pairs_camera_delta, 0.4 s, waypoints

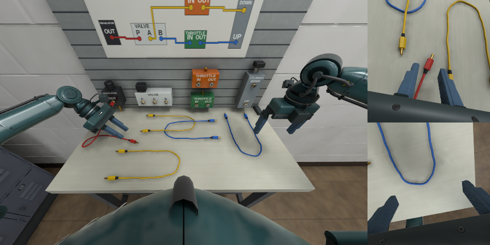R 318 26 432, 0 71 70, 100 0 0, 110. L -258 41 517, 63 61 47, -11 68 -72, 34. Base. Head 0 45. Camera 455, 0 -71 -70

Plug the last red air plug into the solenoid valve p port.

R: position x=+0 y=+0 z=+0 | L: position x=+27 y=+36 z=+29 rotation rx=+0.2 ry=+4.1 rz=+4.0
